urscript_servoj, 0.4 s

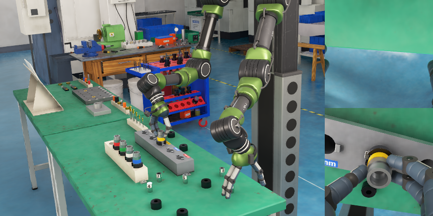R joints -20 18 79 38 -95 94, 527 11 108, 1 -3 -100, 35 -94 4, 23, tips 0 -21 145, 12 18 145, -12 19 146. L joints 38 41 38 -25 -110 -40, 487 588 86, 0 0 -100, -100 0 0, 126, tips 0 75 145, 12 -74 147, -12 -74 147. Torso joints 786. Base. Camera 1255 1669 781, -39 -87 -29, -90 43 -6
servoj([-0.3520, 0.3138, 1.3725, 0.6667, -1.6616, 1.6370]) # right
rq_move(209) # right
set_thumb([0.000, -0.021, 0.145]) # right
set_index([0.012, 0.018, 0.145]) # right
set_middle([-0.012, 0.019, 0.146]) # right
servoj([0.6557, 0.7071, 0.6615, -0.4304, -1.9234, -0.6901]) # left
rq_move(0) # left
set_thumb([0.000, 0.075, 0.145]) # left
set_index([0.012, -0.074, 0.147]) # left
set_middle([-0.012, -0.074, 0.147]) # left
set_torso([0.786])
set_base([0.000, 0.000, 0.0000])

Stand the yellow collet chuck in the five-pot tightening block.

servoj([-0.3225, 0.2980, 1.4008, 0.7228, -1.6702, 1.6144]) # right
rq_move(239) # right
set_thumb([0.000, -0.007, 0.140]) # right
set_index([0.012, 0.007, 0.142]) # right
set_middle([-0.012, 0.008, 0.142]) # right
servoj([0.6565, 0.7045, 0.6678, -0.4309, -1.9261, -0.6924]) # left
set_base([0.000, 0.000, 0.0001])
